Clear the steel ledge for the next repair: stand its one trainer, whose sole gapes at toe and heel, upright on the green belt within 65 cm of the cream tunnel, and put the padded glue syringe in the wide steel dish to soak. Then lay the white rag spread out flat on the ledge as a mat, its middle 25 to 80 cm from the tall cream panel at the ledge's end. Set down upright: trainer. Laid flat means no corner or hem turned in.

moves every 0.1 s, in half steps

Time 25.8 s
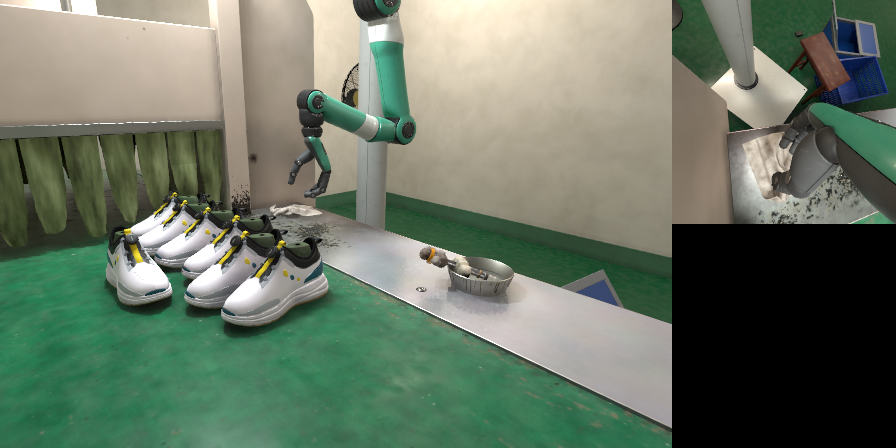C517 R469562577440580502580560502044t521526653i530590654m505590654

hold
hold
hold
R494508502500500498500t500496500i500504500m500504500
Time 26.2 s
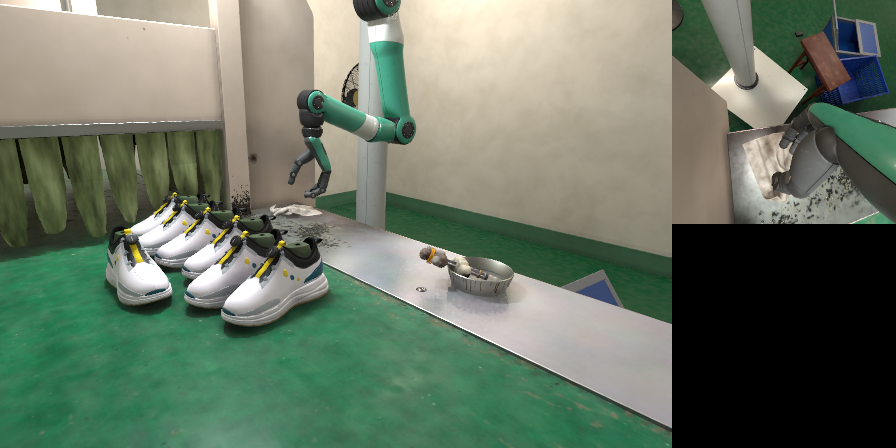C517 R469563577440580502580560502044t521526653i530590654m505590654

R486516503500500496500t500490500i500509500m500509500
R484520503500500494500t500486500i500514500m500514500
R486520505t500486500i500514500m501514500
R490518505500500496500i500509500
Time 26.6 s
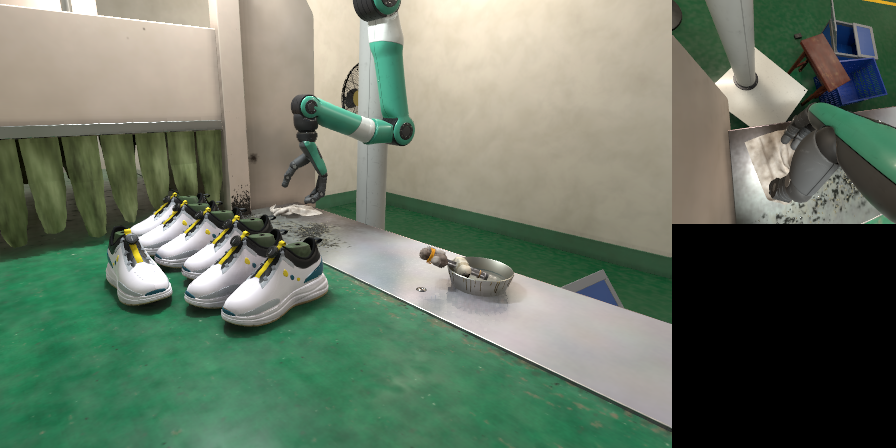C517 R466567578443582502582557502071t521513653i530604655m505604654

R494518502m500504500
R494516500
R496514500502500500500
R498514500
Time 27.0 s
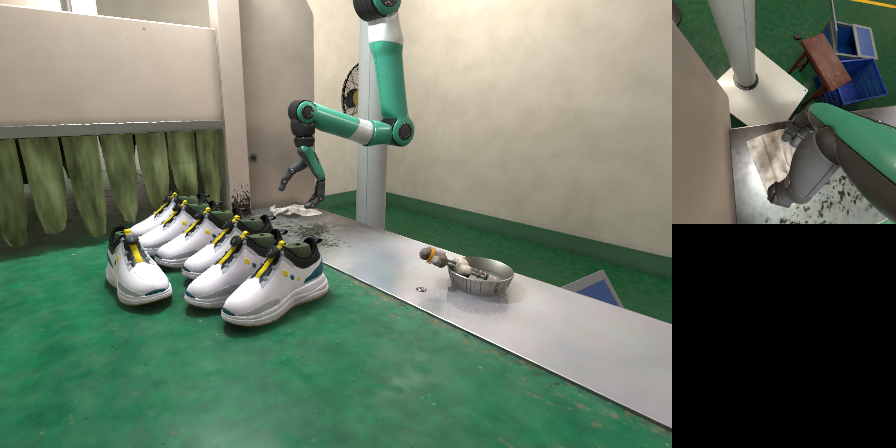C517 R465571578444583503583556502079t521508653i530608655m506608654

R500514500
hold
R500502500
hold
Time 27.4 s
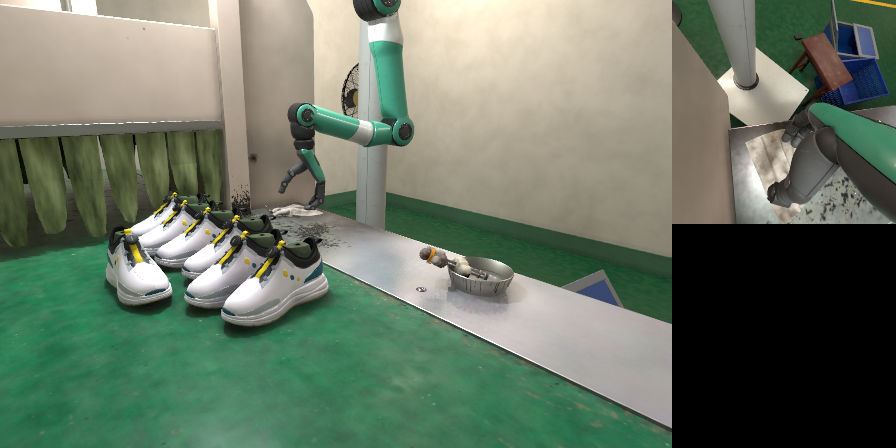C517 R465572578444583503583556502079t521508653i530607655m506608654

Ri500502500
Ri500503500m500501501
hold
hold
Ri500503500m501502500
Ri500504500
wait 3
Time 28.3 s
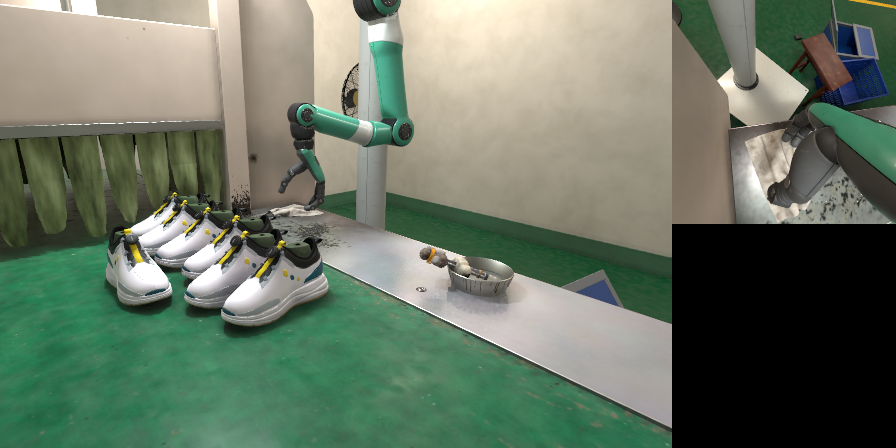C517 R465572578444583503583556502079t521508653i530607655m506608655

hold
R502504498500506500500i500504500m499502500
R504504494500512500500
R507504490500520500500i499505500
R511504483498526502500
